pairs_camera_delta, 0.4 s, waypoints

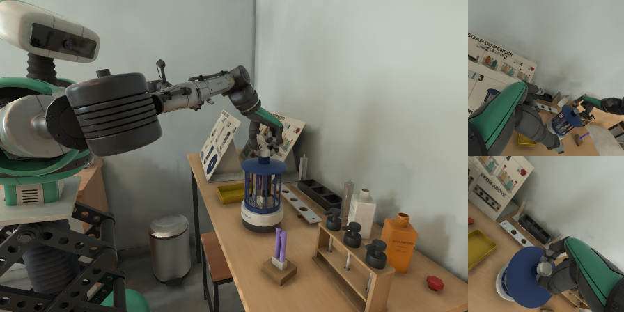R 87 -13 692, -1 95 30, 91 -11 39, 23, tips 17 28 124, 23 65 125, 6 66 124, -9 40 63, -21 40 56. L -137 -194 878, 46 60 -66, -87 17 -46, 72, tips 15 12 123, 15 -106 124, 6 -44 74, -10 -40 67, -21 -39 60. Camera 442, 0 -95 -31

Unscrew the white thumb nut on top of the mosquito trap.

R: position x=+1 y=+1 z=+0 rotation rx=+0.9 ry=-46.5 rz=-15.3 grip=-15 thumb thumb_x=-1 thumb_y=+13 thumb_z=-3 index index_x=-1 index_y=-7 index_z=-2 middle middle_x=+0 middle_y=-6 middle_z=-2 ring ring_x=+0 ring_y=+0 ring_z=-4 little little_x=+0 little_y=+0 little_z=-3 | L: position x=+1 y=+0 z=+0 grip=-1 thumb thumb_x=+0 thumb_y=+0 thumb_z=+0 index index_x=+0 index_y=+0 index_z=+0 middle middle_x=+0 middle_y=+0 middle_z=+0 ring ring_x=+0 ring_y=+0 ring_z=+0 little little_x=+0 little_y=+0 little_z=+1
